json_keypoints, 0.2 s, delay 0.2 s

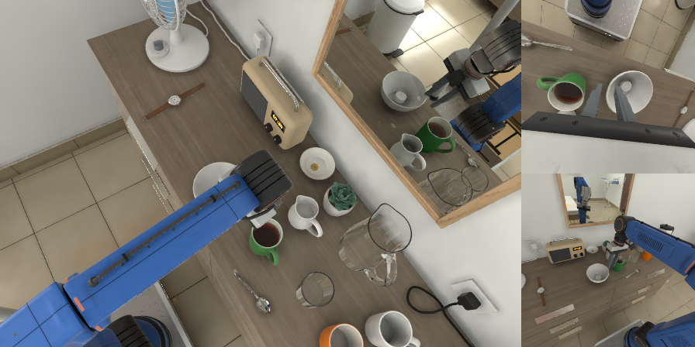R 687 33 111, -4 19 -98, -16 97 19, 30. Camera 507 -200 952, 31 31 -90, 83 -54 10
{"arm": {"points": [691.9, 10.6, 229.0, 691.3, 8.8, 106.5, 683.3, 57.0, 115.9]}}

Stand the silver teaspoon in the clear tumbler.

{"arm": {"points": [679.5, 13.8, 235.0, 678.3, 0.1, 113.2, 657.3, 45.0, 118.6]}}
